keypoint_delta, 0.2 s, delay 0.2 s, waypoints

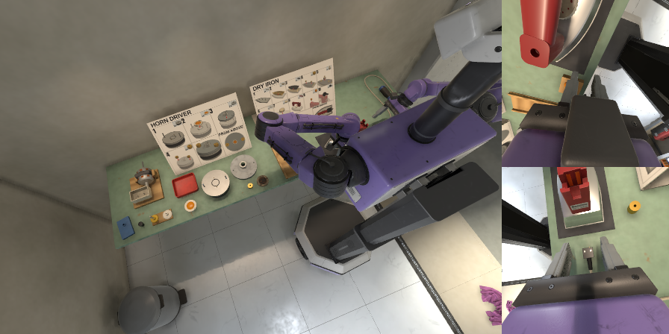R 545 1036 716, -58 79 -22, -35 0 94, 54. L 317 1027 557, 1 100 1, 50 0 -86, 28. Base. Camera 1108, -8 90 43, 100 9 0

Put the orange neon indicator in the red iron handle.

R499499499501501502501501502 L432510506499500498499500498 B500500499
